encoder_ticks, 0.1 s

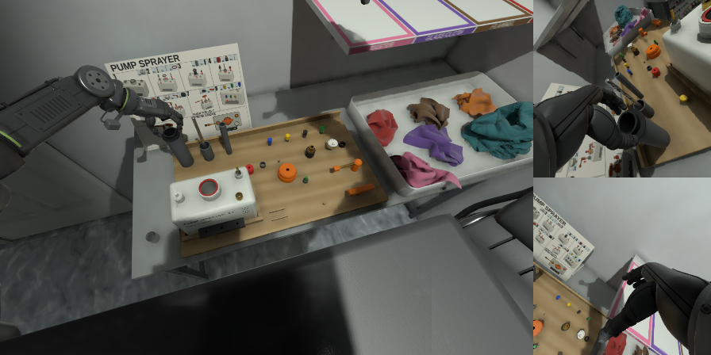R joints -17 133 33 104 109 -57 40, 518 -271 524, 0 0 -100, 100 0 0, 81, tips 13 -10 103, 18 89 104, 3 89 105, -11 90 102, -24 88 86. L joints 77 34 -91 63 118 -57 -64, 605 149 190, 0 0 -100, -18 98 0, 45, tips 13 -11 105, 20 -68 106, 5 -68 105, -8 -34 56, -17 -33 50. Torso joints 851. Base. Head -15 61. Camera 118 -18 682, 46 -13 -88, -26 -97 0
1850,3564,2421,3236,3288,1395,2502,81,13,-10,103,18,89,104,3,89,105,-11,90,102,-24,88,86,2929,2438,1012,2760,3387,1396,1322,45,13,-11,105,20,-68,106,5,-68,105,-8,-34,56,-17,-33,50,851,0,0,2048,1876,2744

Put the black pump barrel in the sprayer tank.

1851,3564,2421,3236,3288,1395,2502,81,13,-10,103,18,89,104,3,89,105,-11,90,102,-24,88,86,2923,2436,1013,2759,3385,1400,1320,49,13,-9,105,20,-70,106,5,-70,105,-8,-34,56,-17,-33,50,851,0,0,2048,1876,2744
